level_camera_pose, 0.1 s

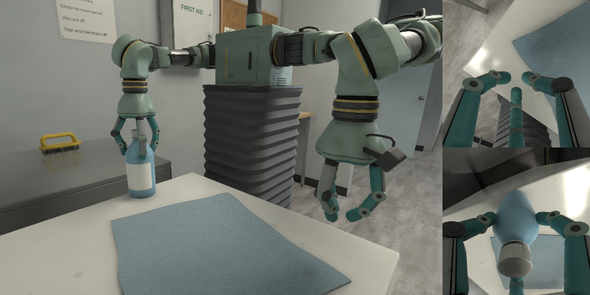R -215 176 616, -1 100 -1, 100 0 -6, 61, tips 0 -40 147, 34 19 147, -32 19 147. L 195 199 354, 0 100 -1, -85 -1 -52, 19, tips 0 18 146, 15 -9 146, -15 -9 147. Camera 302, 0 26 97, 100 -1 0
R446544404499600499600500494061t500500500i500500500m500500500 L549550339500600499415499448019t500500500i500500500m500500500

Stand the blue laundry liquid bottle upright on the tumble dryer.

R447549404500600500600500494046t500505499i489494498m509493498 L549550338500600500415500448019
